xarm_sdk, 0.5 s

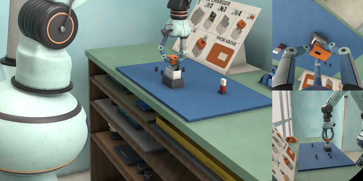R 453 194 115, -1 2 -100, -8 100 2, 34, tips 0 -23 146, 22 13 146, -22 13 146. Base. Camera -215 -1085 545, 35 86 -36, 93 -37 2
arm.set_servo_cartesian([452.8, 194.2, 115.0, 178.7, -0.2, -175.6])
arm.set_gripper_position(202)
arm.move_thumb(0.0, -23.1, 145.7)
arm.move_index(22.0, 13.4, 145.8)
arm.move_middle(-22.4, 12.9, 145.8)
base.move(0.0, 0.0, 0.0)

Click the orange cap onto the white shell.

arm.set_servo_cartesian([452.7, 193.7, 108.4, 178.7, -0.2, -175.6])
arm.set_gripper_position(114)
arm.move_thumb(0.0, -14.1, 142.6)
arm.move_index(4.7, 6.6, 138.3)
arm.move_middle(-5.4, 5.9, 138.0)
